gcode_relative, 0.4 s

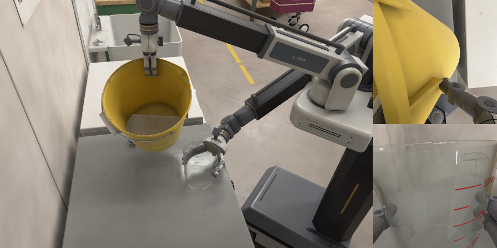R 319 616 73, -6 100 -6, 100 6 0, 103, tips 0 -60 146, 12 61 147, -12 59 147. L 573 551 328, -2 3 -100, 57 -82 -3, 0, tips 0 13 145, 12 -4 145, -12 -4 145. Camera -50 1234 867, 44 -63 -64, -82 -58 1

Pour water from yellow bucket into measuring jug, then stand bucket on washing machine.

T1 G91 G1 X0.1 Y0.0 Z0.0 A0.0 B0.0 C0.0 S87.8
T2 G91 G1 X-3.3 Y1.0 Z18.5 A-6.5 B-4.6 C13.4 S0.0
